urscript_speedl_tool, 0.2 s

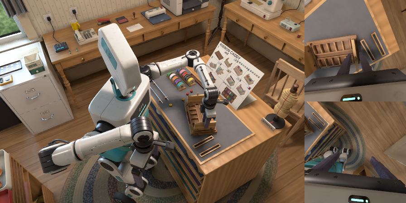R -62 796 369, 0 100 0, -41 0 -91, 128. L 256 1098 781, 0 100 0, 7 0 -100, 33. Base. Camera 1212, -4 75 66, 100 6 0

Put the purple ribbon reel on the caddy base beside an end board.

speedl(in_tool([0.000, 0.000, 0.000, 0.00, 0.00, 0.00]), a=5) # right
rq_move(0) # right
speedl(in_tool([0.000, -0.001, -0.185, 0.00, 0.00, 0.00]), a=5) # left
rq_move(189) # left
set_base([0.000, 0.000, 0.00])
